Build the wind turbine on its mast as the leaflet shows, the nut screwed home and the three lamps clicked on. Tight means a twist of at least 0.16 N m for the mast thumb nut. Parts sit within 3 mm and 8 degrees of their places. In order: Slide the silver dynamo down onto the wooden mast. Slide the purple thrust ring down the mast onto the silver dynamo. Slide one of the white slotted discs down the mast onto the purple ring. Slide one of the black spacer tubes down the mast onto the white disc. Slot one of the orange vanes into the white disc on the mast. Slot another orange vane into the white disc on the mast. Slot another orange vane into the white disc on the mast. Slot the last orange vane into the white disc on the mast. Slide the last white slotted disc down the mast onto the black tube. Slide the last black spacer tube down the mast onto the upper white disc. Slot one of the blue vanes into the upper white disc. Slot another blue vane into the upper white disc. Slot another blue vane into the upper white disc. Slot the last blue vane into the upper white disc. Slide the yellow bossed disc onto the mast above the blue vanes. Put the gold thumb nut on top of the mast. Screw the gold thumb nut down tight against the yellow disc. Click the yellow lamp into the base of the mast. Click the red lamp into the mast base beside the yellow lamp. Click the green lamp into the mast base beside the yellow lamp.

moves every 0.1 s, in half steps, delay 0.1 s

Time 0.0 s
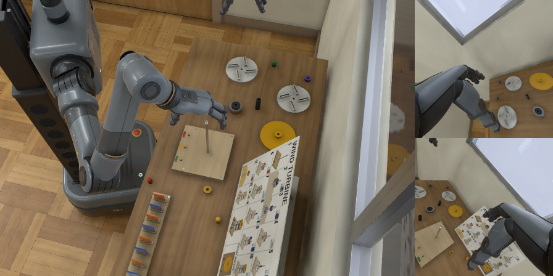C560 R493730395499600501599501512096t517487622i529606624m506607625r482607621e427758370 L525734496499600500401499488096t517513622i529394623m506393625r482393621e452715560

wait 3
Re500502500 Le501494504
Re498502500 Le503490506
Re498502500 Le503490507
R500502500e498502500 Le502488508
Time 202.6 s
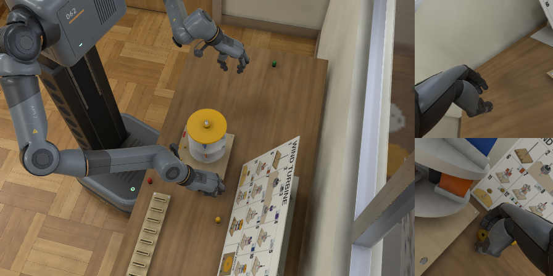C560 R497831390502600501600498492039t517519623i526575625m506574624r487540566e389751380 L519795490502600501401502513030t517477624i526430625m506430624r487460567e457762573

Rt500505500i500495500m500496500
Ri500495500m500496500
Rt500504500i500495500m500496500
Rt500503500i500495500m500496500
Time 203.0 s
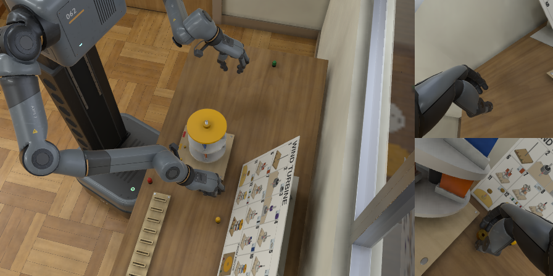C560 R497831390502600501600498492029t517524623i526569625m506570624r487540566e389751380 L519795490502600501401502513030t517477624i526430625m506430624r487460567e457762573

Rt500503500i500495500m500496500
Rt500503500i499495500m500496500
Rt500503500i499495500m500496500
Rt500499500i500499500m500496500
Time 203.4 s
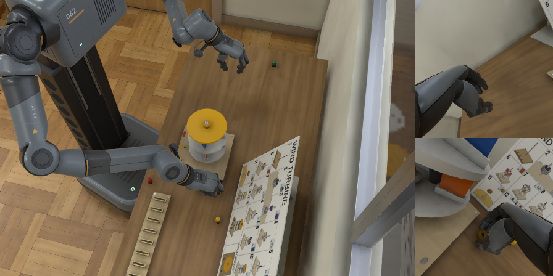C560 R497831390502600501600498492022t517526624i525564625m506565624r487540566e389751380 L519795490502600501401502513030t517477624i526430625m506430624r487460567e457762573

Rt501500500i500498499m500501500
Rt501510498i500494498m500497499r500500499
Rt501519495i499491497m500494497r500500497
Rt501519495i499490497m500492497
R500496500t502518495i499489497m500491497r500500497
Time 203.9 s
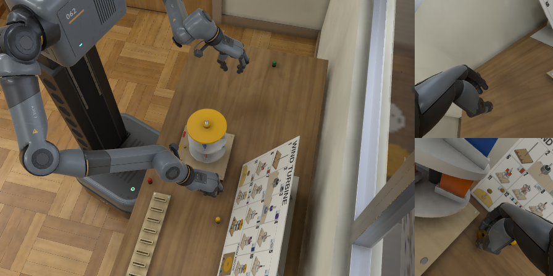C560 R497831390502600501600498492019t517528623i525563625m506564624r487540564e389751380 L519795490502600501401502513030t517477624i526430625m506430624r487460567e457762573

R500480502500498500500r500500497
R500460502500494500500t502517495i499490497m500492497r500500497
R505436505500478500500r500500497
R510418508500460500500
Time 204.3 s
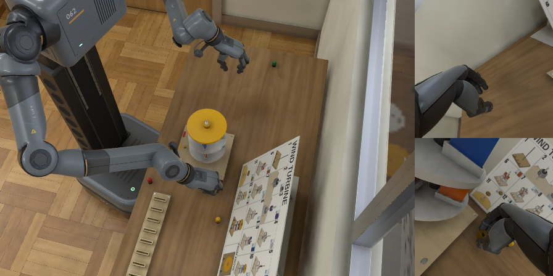C560 R497825391502600501600498496018t516528623i525562625m506563624r487540561e388745376 L519795490502600501401502513030t517477624i526430625m506430624r487460567e457762573

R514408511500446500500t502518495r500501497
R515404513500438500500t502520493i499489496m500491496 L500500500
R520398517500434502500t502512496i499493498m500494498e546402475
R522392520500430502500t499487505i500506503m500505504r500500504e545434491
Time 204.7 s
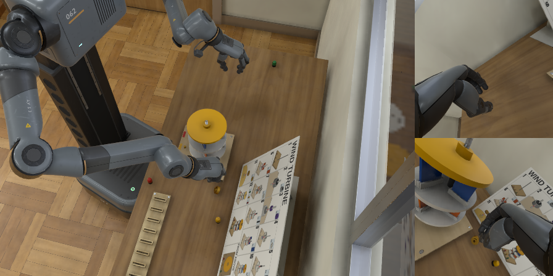C560 R500806393502600501593497536000t518544619i524554622m506555621r487541557e396723367 L519795490502600501401502513030t517477624i526430625m506430624r487460567e457761573

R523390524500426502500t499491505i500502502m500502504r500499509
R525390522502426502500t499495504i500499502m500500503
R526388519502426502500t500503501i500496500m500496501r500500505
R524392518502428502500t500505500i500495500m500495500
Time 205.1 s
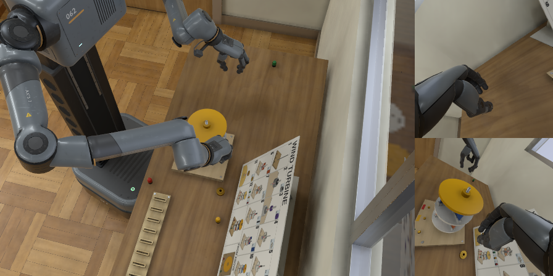C560 R505783397501600502563498578003t517536624i524556625m506556625r487540566e407716369 L519795490502600501401502513030t517477624i526430625m506430624r487460567e457762573

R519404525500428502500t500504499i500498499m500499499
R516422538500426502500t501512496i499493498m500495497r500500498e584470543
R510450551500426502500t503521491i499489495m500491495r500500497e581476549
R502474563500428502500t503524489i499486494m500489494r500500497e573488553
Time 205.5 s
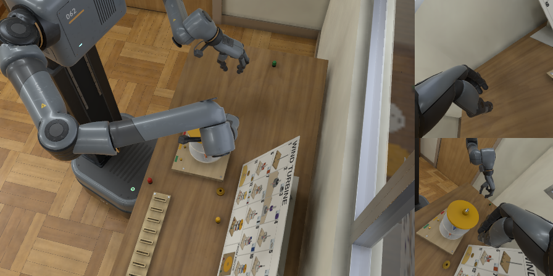C560 R509764403500600502514498599000t517542623i524552625m506551623r487540566e424711377 L519795490502600501401502513030t517477624i526430625m506430624r487460567e457761573

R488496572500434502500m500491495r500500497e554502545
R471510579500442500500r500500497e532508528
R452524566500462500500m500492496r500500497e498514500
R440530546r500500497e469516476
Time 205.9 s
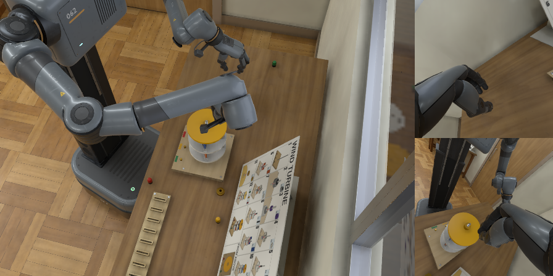C560 R505764419499600502468498595000t516544622i524552624m506549622r487540562e430712382 L519795490502600501401502513030t517477624i526430625m506430624r487460567e457761573

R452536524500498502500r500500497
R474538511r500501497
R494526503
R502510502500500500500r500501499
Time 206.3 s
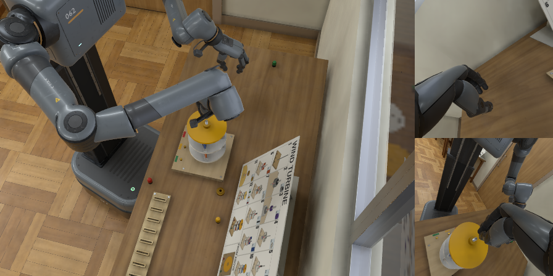C560 R497772424498600502465498594000t516544622i524552624m506549623r487541558e426716379 L519795490502600501401502513030t517477624i526430625m506430624r487460567e457761573

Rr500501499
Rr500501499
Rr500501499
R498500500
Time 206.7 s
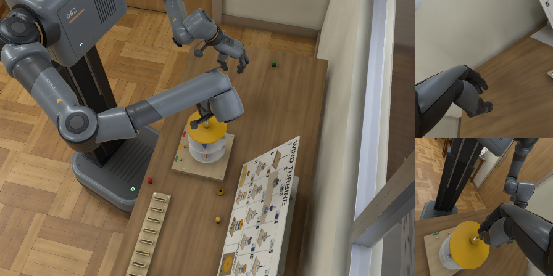C560 R497772424498600502465498594000t516544622i524552624m506549623r486542557e426716379 L519795490502600501401502513030t517477624i526430625m506430624r487460567e457761573

Rt503518492i499489495
Rt502508497i500502501m500493494
R500500500t500486503i502522504m500488478r500499503
Rt499464504i504536503m500490462r500498506
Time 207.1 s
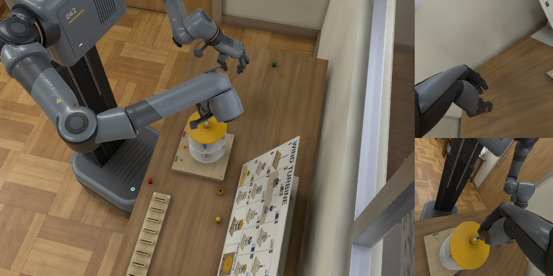C560 R497772424498600502465498594000t517543622i524555625m506548621r486543556e426716379 L519795490502600501401502513030t517477624i526430625m506430624r487460567e457761573

Rt498454502i504540500m500498459r500498508
Rt498459497i502527497m500504477r500498507
Rt501475495i502519495r500500505
Ri501510497m500502497
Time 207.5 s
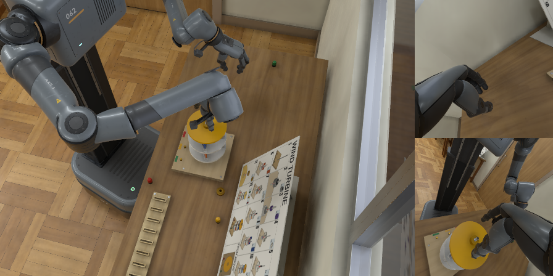C560 R497772424498600502465498594058t515495624i528598626m506542577r487540565e426716379 L519795490502600501401502513030t517477624i526430625m506430624r487460567e457761573

hold
hold
Rt500499500
hold
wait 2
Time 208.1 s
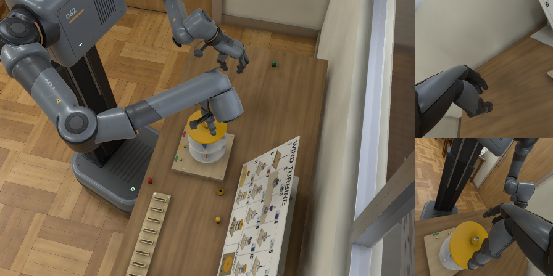C560 R497772424498600502465498594071t517487622i529605624m506544575r487541567e426716379 L519795490502600501401502513030t517477624i526430625m506430624r487460567e457761573

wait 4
R505494483500506500500t500506501i499497501
R509490464498514502500t500512502i499488502
R514492444497536507500t500515500i498484500
R516496434494556511500t500514494i499487497
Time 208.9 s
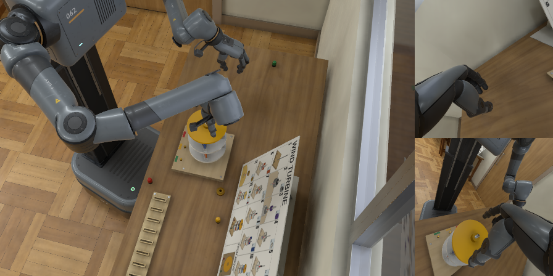C560 R498771419497600501473498596057t517496624i528597625m506544575r487541567e424715378 L519795490502600501401502513030t517477624i526430625m506430624r487460567e457761573

R515504432495566515500t500512489i499490491e473488479
R514510436497568515500t500512486i499489485
R513522442499570515500t500510490i499489488
R511536451501570514500t500502499i500499500r500500499
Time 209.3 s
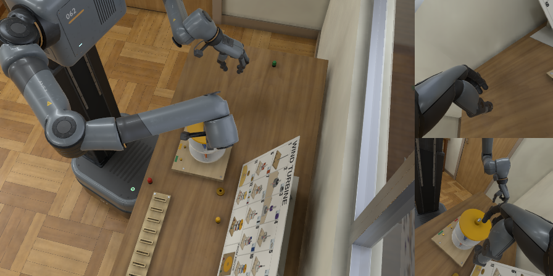C560 R501772405487599502522501598031t517514611i527579612m506544575r487541567e418714374 L519795490502600501401502513030t517477624i526430625m506430624r487460567e457761573

R508552460503570514500t501506498i500495499m500500498r500500498e466512484
R506562466505570513500t500502498i500498497m500500501r500499500e469514486
R504570471507570513500t501508496i500496497m500500499r500500499e467520488
R503574475509570513500t500499499i500501499m500500501r500500501e467522490
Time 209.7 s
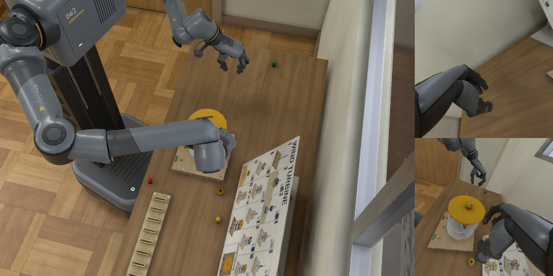C560 R503784397479597514568504573023t517519608i526574609m506544574r487540566e411717371 L519795490502600501401502513030t517477624i526430625m506430624r487460567e457761573

R503574475510572510500
R504576479512572508500
R502580479512572508500
R502582477513570506500
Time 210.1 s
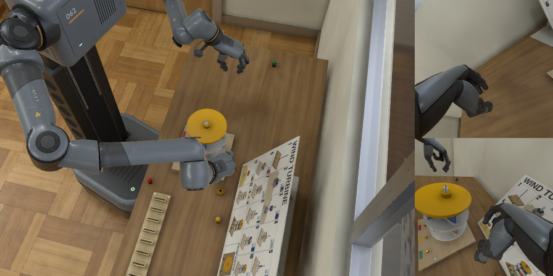C560 R504800392484593532596507529024t517518607i527575609m506544575r487540567e405722370 L519795490502600501401502513030t517477624i526430625m506430624r487460567e457761573

R500580478513570504500e485516499
R498578478513570502500
R499568482512562500500e481534506
R498562490512554498500e459578518
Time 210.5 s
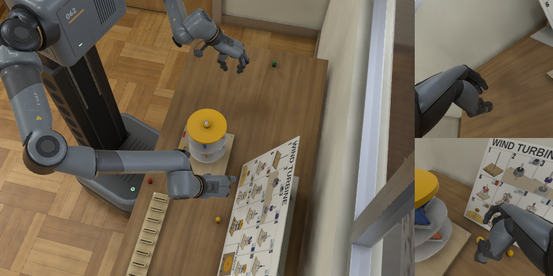C560 R505816387501589546597510478025t517518607i527575609m506544575r487540567e402727370 L519795490502600501401502513030t517477624i526430625m506430624r487460567e457761573

R498554492509550496500e447598531
R496544491507542497500e452592538
R498530492506530497500
R499516496
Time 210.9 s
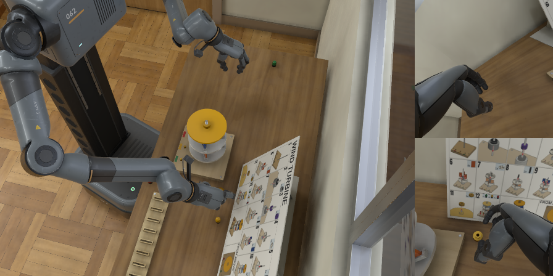C560 R505826385518585549585512449025t517518607i527575609m506544575r487540567e393744377 L519795490502600501401502513030t517477624i526430625m506430624r487460567e457761573

R500506500500504498500
hold
hold
R511508512
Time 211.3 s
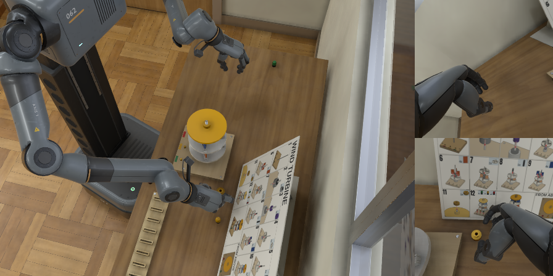C560 R505827384521585549583511445025t517518607i527575609m506544575r487540567e392746378 L519795490502600501401502513030t517477624i526430625m506430624r487460567e457761573

R519520523
R514528520
R508532511
R503530506
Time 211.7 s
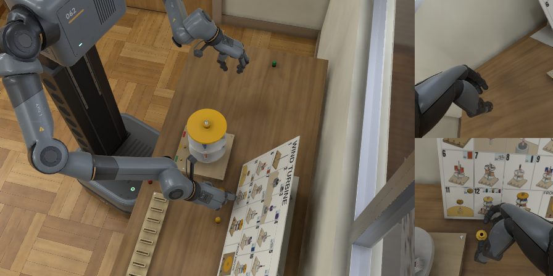C560 R508832388521585549583511445025t517518607i527575609m506544575r487540567e396750382 L519795490502600501401502513030t517477624i526430625m506430624r487460567e457761573

R500524502
hold
R498508500
hold
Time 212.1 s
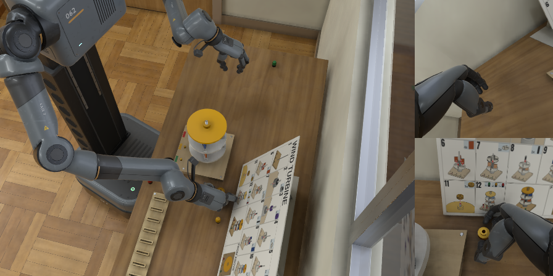C560 R508835388521585548583510445025t517518607i527575609m506544575r487540566e397751383 L519795490502600501401502513030t517477624i526430625m506430624r487460567e457761573

hold
hold
Rt500503500i500497500
Rt500505500i500495500
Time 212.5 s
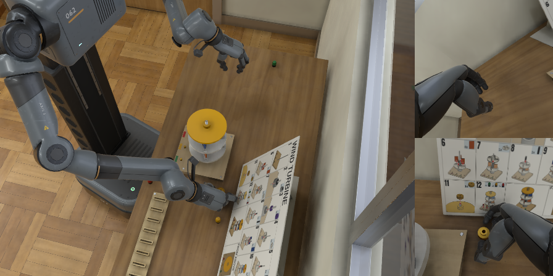C560 R508835388521585548583510445024t517519607i526574609m506544575r487540566e397751383 L519795490502600501401502513030t517477624i526430625m506430624r487460567e457761573

Ri500495500
Ri500495500
Ri500495500
Rt500502500i500495500
